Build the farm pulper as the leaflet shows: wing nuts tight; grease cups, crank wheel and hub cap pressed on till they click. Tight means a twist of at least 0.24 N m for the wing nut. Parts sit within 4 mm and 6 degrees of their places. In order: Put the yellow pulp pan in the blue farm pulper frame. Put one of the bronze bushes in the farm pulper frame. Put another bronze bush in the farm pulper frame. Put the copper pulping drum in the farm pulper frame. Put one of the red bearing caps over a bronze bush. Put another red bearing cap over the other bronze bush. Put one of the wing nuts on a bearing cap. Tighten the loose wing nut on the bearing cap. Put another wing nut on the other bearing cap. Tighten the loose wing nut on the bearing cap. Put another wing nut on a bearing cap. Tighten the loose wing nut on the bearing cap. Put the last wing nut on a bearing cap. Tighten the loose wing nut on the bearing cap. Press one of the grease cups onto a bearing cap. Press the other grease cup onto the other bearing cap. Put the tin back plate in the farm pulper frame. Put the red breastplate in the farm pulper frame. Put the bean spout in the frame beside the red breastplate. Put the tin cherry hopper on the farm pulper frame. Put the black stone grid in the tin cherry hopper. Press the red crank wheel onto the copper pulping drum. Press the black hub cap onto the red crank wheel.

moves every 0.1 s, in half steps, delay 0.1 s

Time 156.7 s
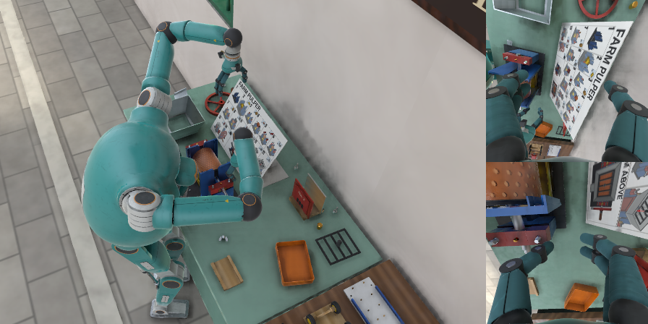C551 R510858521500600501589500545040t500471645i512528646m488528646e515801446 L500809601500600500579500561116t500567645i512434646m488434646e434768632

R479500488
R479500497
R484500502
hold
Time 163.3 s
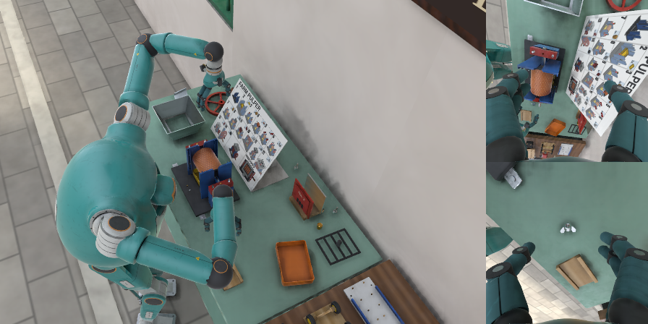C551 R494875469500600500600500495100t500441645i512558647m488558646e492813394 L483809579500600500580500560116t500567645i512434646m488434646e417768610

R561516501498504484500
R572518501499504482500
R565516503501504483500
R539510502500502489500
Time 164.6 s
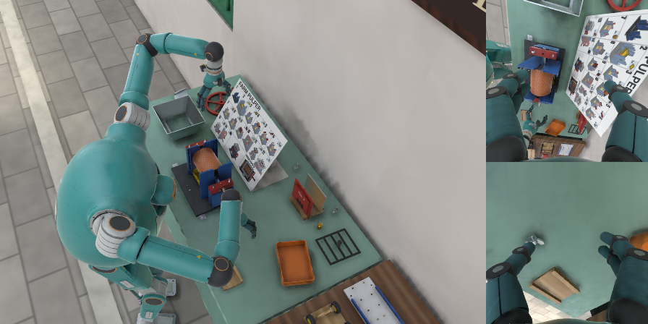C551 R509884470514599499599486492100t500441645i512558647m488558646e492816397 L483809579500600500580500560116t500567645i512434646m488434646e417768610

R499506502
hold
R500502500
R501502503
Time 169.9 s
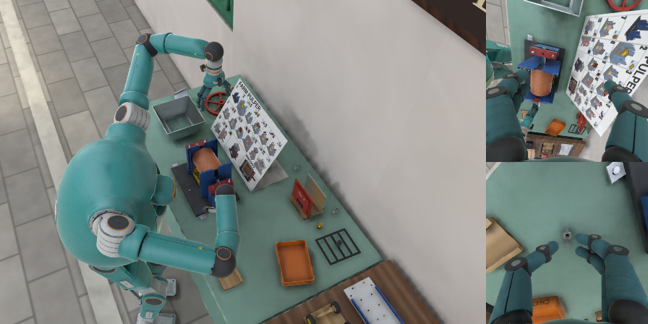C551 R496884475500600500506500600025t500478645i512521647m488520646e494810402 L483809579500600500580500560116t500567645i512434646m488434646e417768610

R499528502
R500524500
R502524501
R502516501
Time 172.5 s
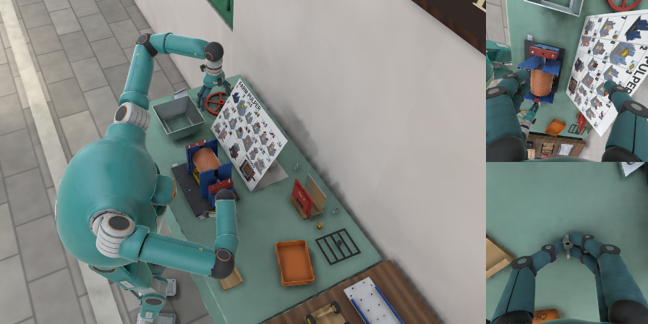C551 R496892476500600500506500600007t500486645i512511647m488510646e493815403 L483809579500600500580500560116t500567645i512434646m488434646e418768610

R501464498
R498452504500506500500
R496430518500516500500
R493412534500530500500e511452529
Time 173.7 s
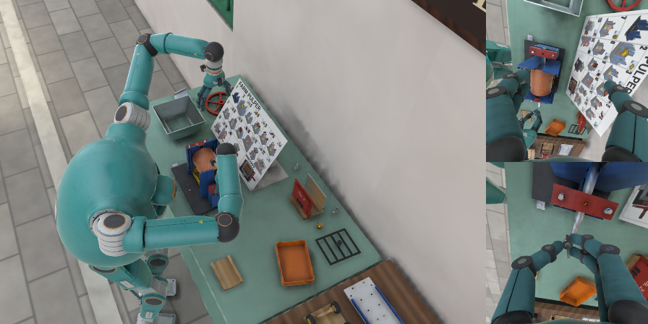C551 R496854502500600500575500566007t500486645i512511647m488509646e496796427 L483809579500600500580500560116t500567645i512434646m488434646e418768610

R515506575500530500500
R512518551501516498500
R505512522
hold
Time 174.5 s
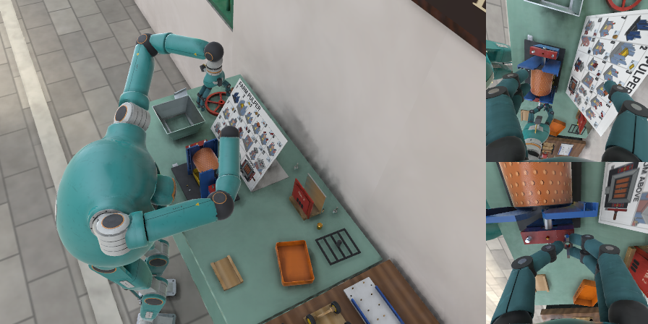C551 R499853518501600500589500545007t500486645i512511647m488509646e492796444 L483809579500600500580500560116t500567645i512434646m488434646e417768610

R497514497
hold
R500500500502500501500
hold
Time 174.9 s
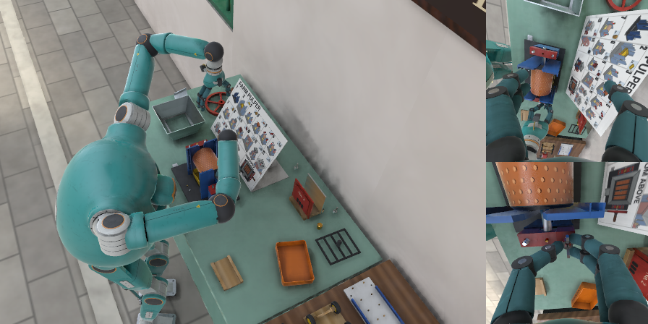C551 R499856518503600503589496546007t500486645i512511647m488509646e493796441 L483809579500600500580500560116t500567645i512434646m488434646e417768610

hold
R500506500499500497500
R499510502499502497500
R497512501
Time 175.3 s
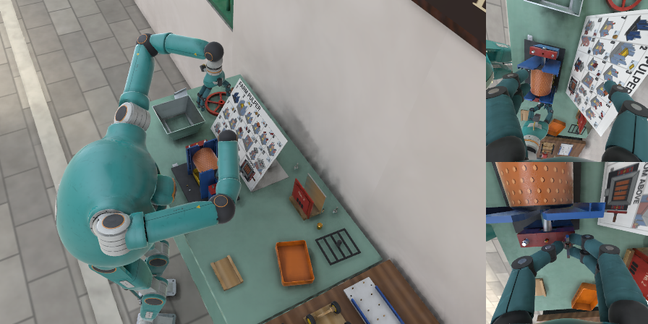C551 R499856518504600503589495546007t500486645i512511647m488509646e493797441 L483809579500600500580500560116t500567645i512434646m488434646e417768610

R500512500
R498508499t500507497i500492496m500494497
hold
R498504499500500500500
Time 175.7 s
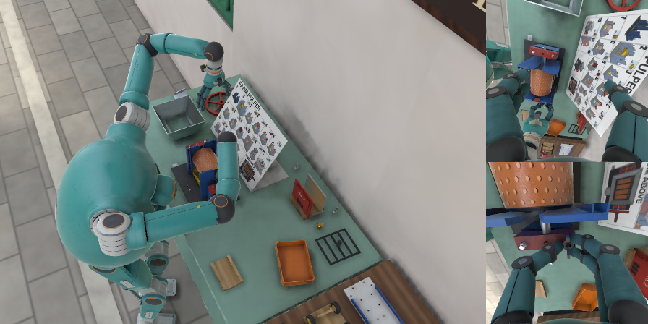C551 R499858518504600503589495545006t500487645i512511647m488510646e493798441 L483809579500600500580500560116t500567645i512434646m488434646e417768610

hold
Rt500505498i500494498m500495498
Rt500502500i500498500m500498500
Rt500499500i500501500m500501500
Rt500498500i500502500m500502500
Rt500496500i500503500m500503500
Rt500495500i500504500m500504500
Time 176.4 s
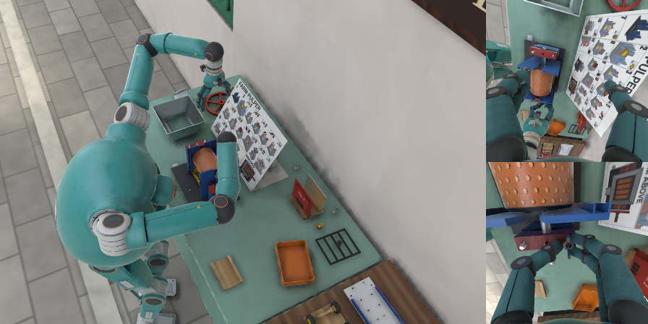C551 R499858518504600503589495545010t500485645i512513647m488512646e493798441 L483809579500600500580500560116t500567645i512434646m488434646e418768610

Rt500488500i500513499m500515500
Rt500488500i500514500m500517500
Ri500511500m500513500
Rt500494500m500506500
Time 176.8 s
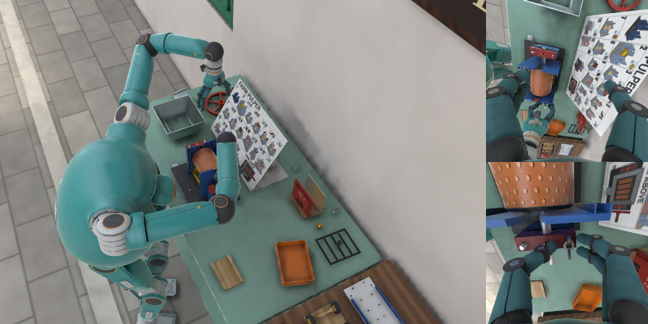C551 R499858518504600503589495545032t500476645i512525646m488525646e493798441 L483809579500600500580500560116t500567645i512434646m488434646e417768610

Rt500494501
Rt500494501
Rt500494501
Rt500493501
R499500502
R503498508499500502500t500493501
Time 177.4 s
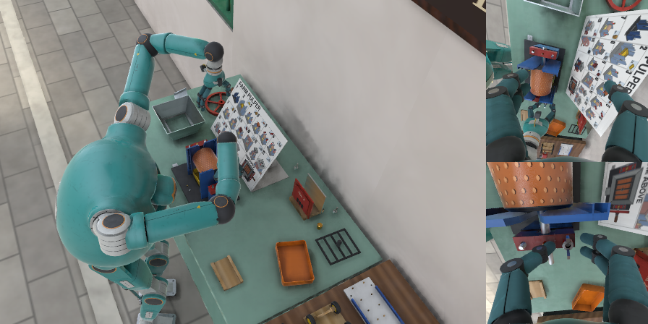C551 R499858518504600503589495545038t500473645i512528647m488528646e493798441 L483809579500600500580500560116t500567645i512434646m488434646e417768610

R506494516498500504500t500493502
R509494519496500505500
R510494518496500505500t500500501
R509494515497500503500t500504499
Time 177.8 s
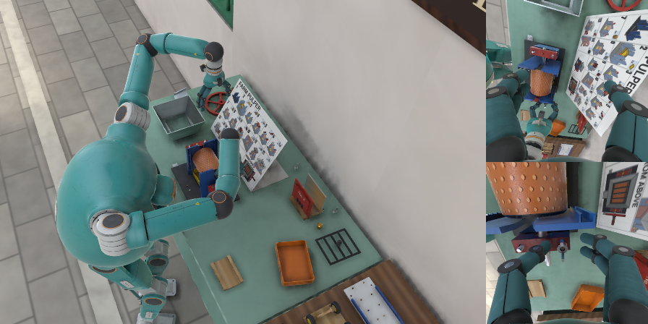C551 R500857521501600501589498545045t500466646i512528647m488528646e491797445 L483809579500600500580500560116t500567645i512434646m488434646e417768610

R505496513
R508498517499500502500
R515500520
R522500519t500501500
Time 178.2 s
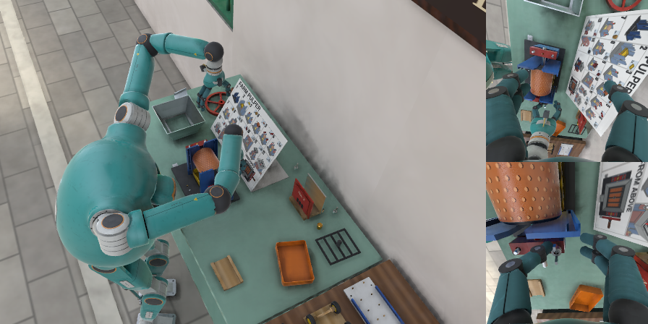C551 R502857524499600500589501545042t500469645i512528647m488528646e489797450 L483809579500600500580500560116t500567645i512434646m488434646e418768610

R527498512
R532498501t500504500
R535500491
R529500480t500506499
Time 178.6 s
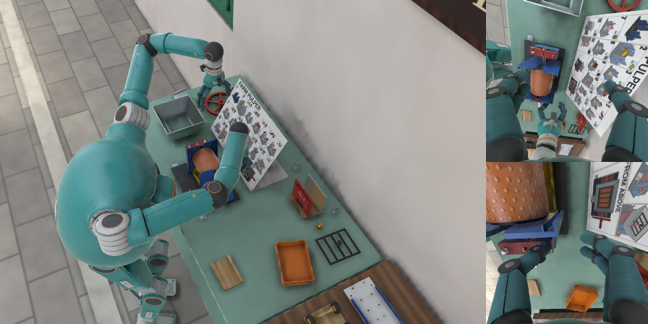C551 R508856526499600500589501545043t500468646i512528647m488528646e487797454 L483809579500600500580500560116t500567645i512434646m488434646e417768610

R518502469
R505502465
R491504467
R478504475t500499500e514496469
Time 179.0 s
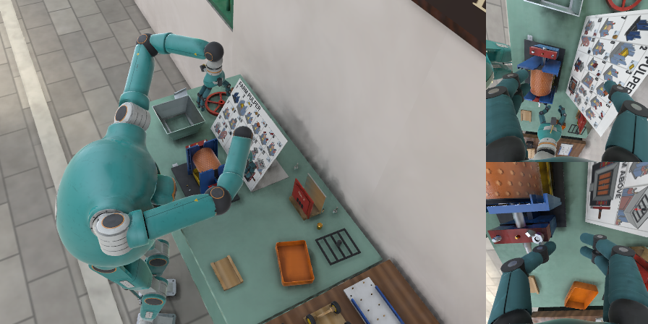C551 R510856520500600500589500545036t500475645i512528647m488528646e490797449 L483809579500600500580500560116t500567645i512434646m488434646e417768610

R470504484t500497501
R468502499500500500500t500495501
R467500509t500494501
R472500523t500493501
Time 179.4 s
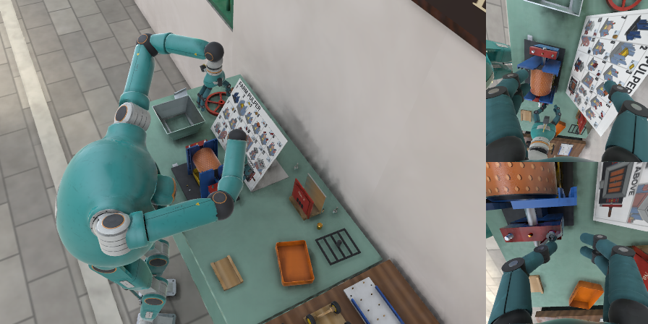C551 R505857518500600500589500545035t500476644i512528647m488528646e492797444 L483809579500600500580500560116t500567645i512434646m488434646e418768610

R479500532t500493502
R493502536t500493502
R507502534
R521500527
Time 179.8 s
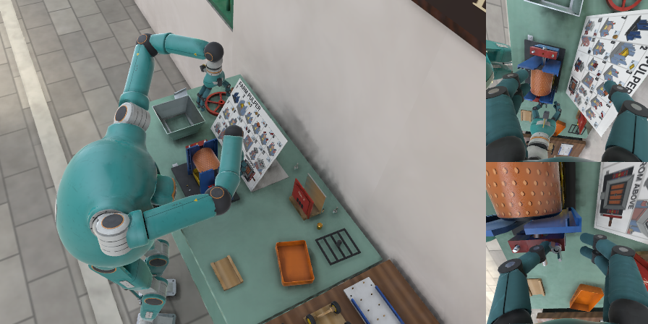C551 R502857523500600500589501545045t500466646i512528647m488528646e490797449 L483809579500600500580500560116t500567645i512434646m488434646e418768610

R529500518t500503499
R533500504t500505499
R533500491t500507499
R528500477t500507499
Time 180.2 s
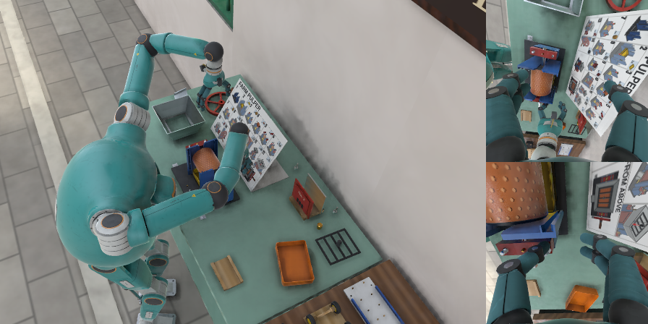C551 R508857526499600500589500545046t500465646i512528647m488528646e487797454 L483809579500600500580500560116t500567645i512434646m488434646e417768610

R519502467t500507499
R504500462t500505499
R490500465
R478502475
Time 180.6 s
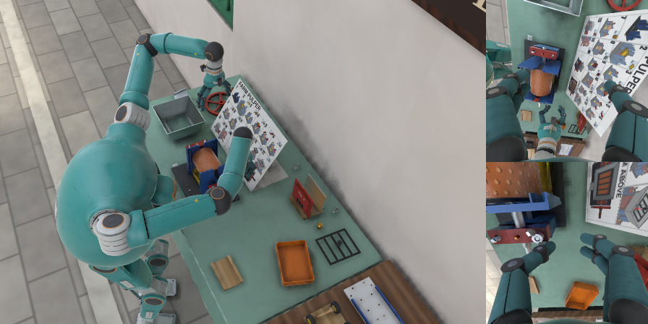C551 R510857520500600500589500545036t500475645i512528647m488528646e490797449 L483809579500600500580500560116t500567645i512434646m488434646e417768610

R469504486t500497500e507496479
R466502498t500496501
R469500510t500494501
R475502522t500493502
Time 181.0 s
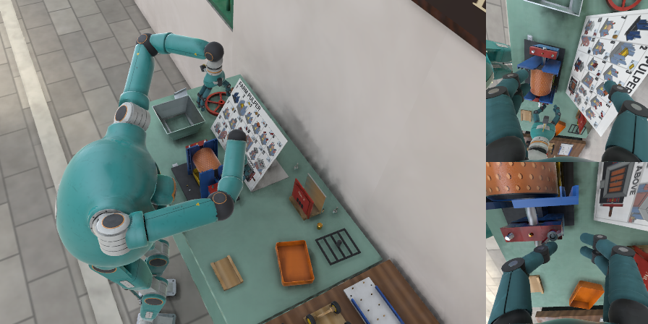C551 R505857518500600500589500545035t500476644i512528647m488528646e492797444 L483809579500600500580500560116t500567645i512434646m488434646e417768610

R482502531t500492502
R493504536t500493502
R508504536t500496501
R523502528
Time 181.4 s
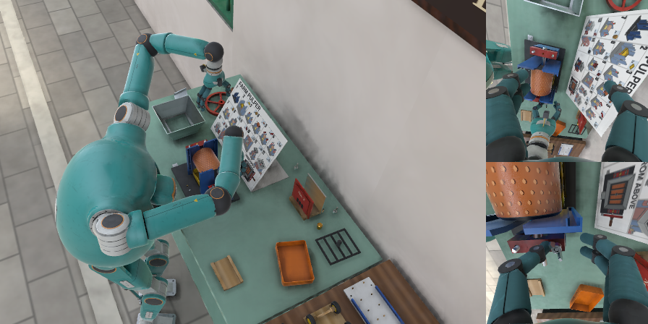C551 R502858523499600500589501545045t500466646i512528647m488528646e490797449 L483809579500600500580500560116t500567645i512434646m488434646e417768610

R528502517t500503499
R531502503t500505499
R530502492t500507499
R526502477t500507499
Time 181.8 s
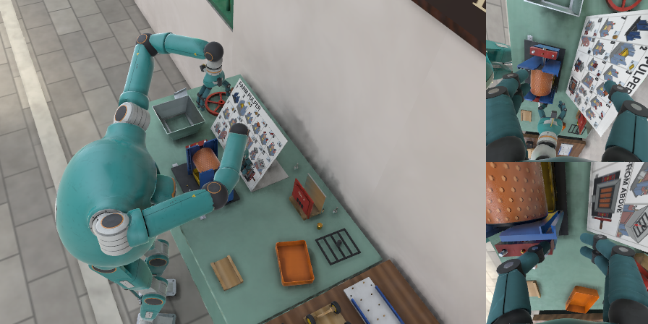C551 R508858526499600500589501545045t500466646i512528647m488528646e487798454 L483809579500600500580500560116t500567645i512434646m488434646e417768610

R520502465t500507499
R506500461t500505499
R492498464
R480498471
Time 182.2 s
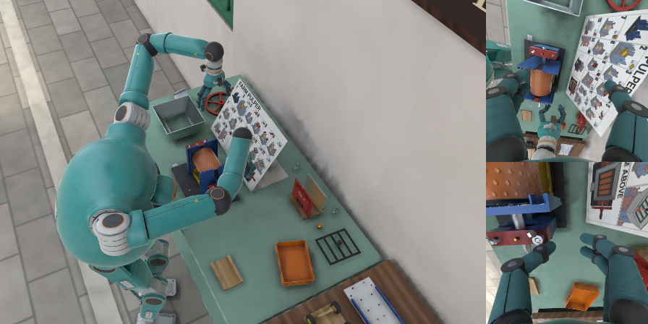C551 R510858520500600500589500545036t500475645i512528647m488528646e490798449 L483809579500600500580500560116t500567645i512434646m488434646e417768610

R471500482t500497500
R469500497t500496501e503494493
R469502510t500494501
R474502523t500493502
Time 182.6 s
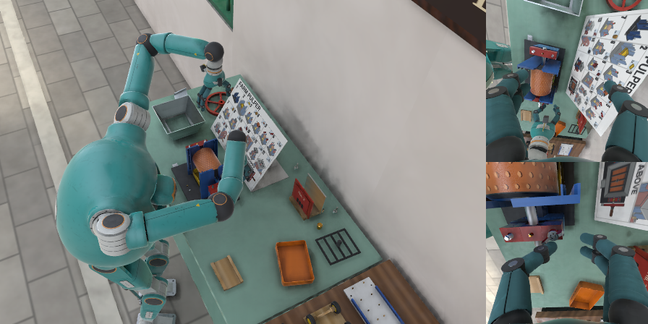C551 R505857517500600500589500545035t500476644i512528647m488528646e492798444 L483809579500600500580500560116t500567645i512434646m488434646e417768610

R483502532
R496500538t500495501
R510500535
R523500528t500501500
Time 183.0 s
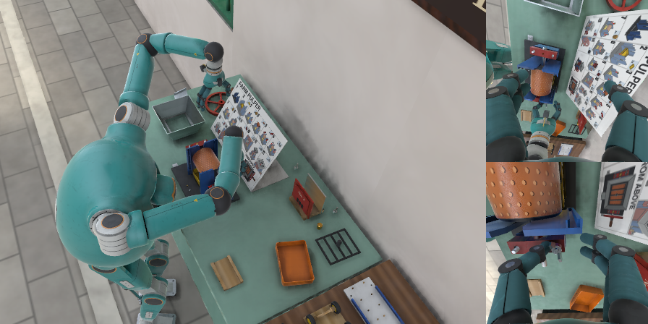C551 R502858524499600500589501545044t500467646i512528647m488528646e489797449 L483809579500600500580500560116t500567645i512434646m488434646e417768610

R529500518t500503499
R531500503t500505499
R531500490t500507499
R525500478t500507499
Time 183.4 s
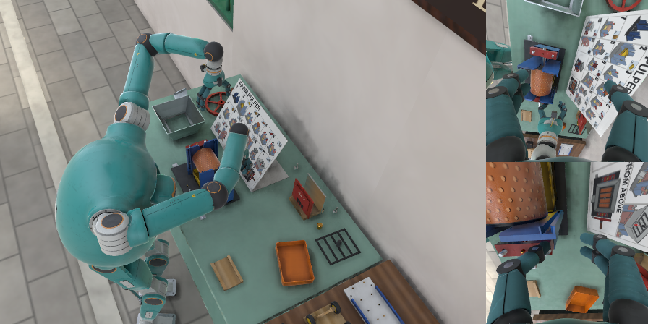C551 R508858526499600500589500545045t500466646i512528647m488528646e487798455 L483809579500600500580500560116t500567645i512434646m488434646e417768610

R518502469t500506499
R506502468t500504499
R494502469t500502500
R485502476
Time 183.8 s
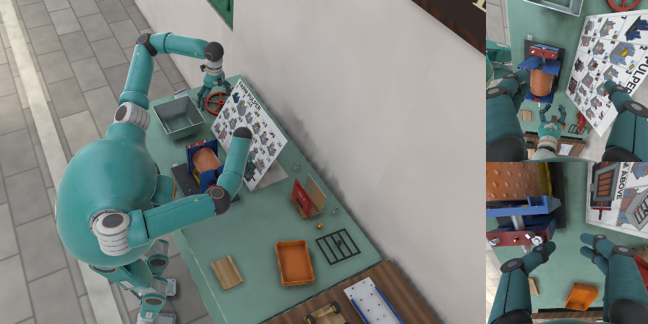C551 R510858521500600500589500545036t500475644i512528647m488528646e489798450 L483809579500600500580500560116t500567645i512434646m488434646e417768610

R479502484t500498501
R478502490t500495501
R480502495
Rt500492502
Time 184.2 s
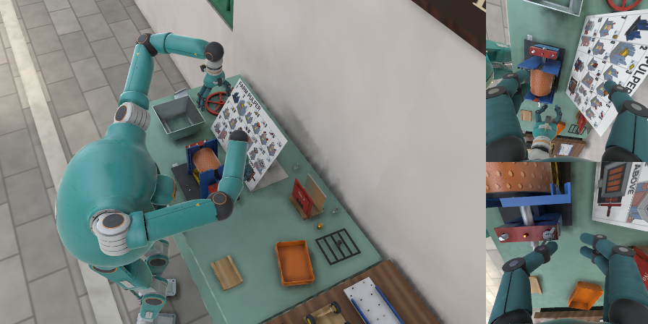C551 R507858518500600500589500545034t500477644i512528647m488528646e491798445 L483809579500600500580500560116t500567645i512434646m488434646e417768610

Rt500492502
Rt500492502
Rt500493501
hold
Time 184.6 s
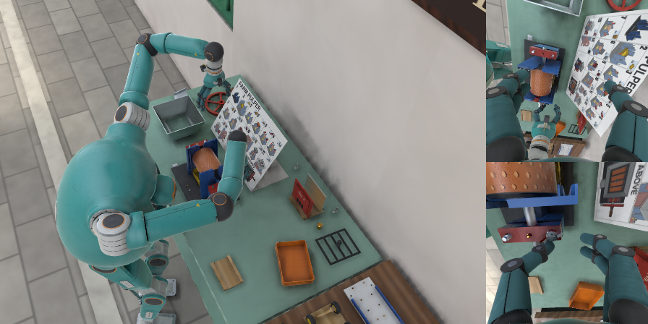C551 R506858518500600500589500545040t500471646i512528647m488528646e491798444 L483809579500600500580500560116t500567645i512434646m488434646e417768610

hold
hold
Rt500498500
R497500501
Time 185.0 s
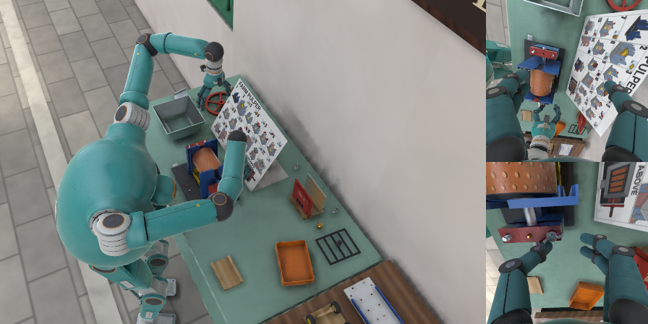C551 R506858518500600500589500545042t500469646i512528647m488528646e491798444 L483809579500600500580500560116t500567645i512434646m488434646e417768610

Rt500499500
R495500502
R484500506t500499500e501492503
R477498512t500500499
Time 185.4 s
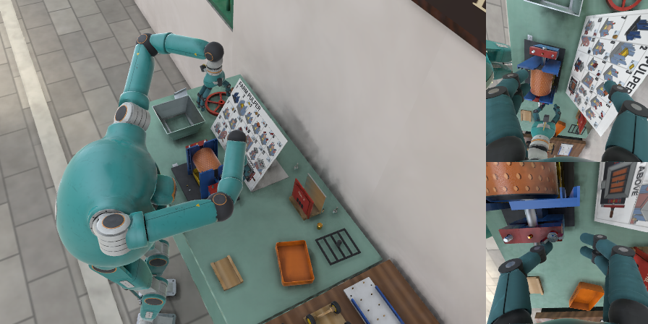C551 R505858518500600500589500545042t500469646i512528647m488528646e491798444 L483809579500600500580500560116t500567645i512434646m488434646e417768610

R479498523t500501500
R489498530
R499500530
R508500526t500502500
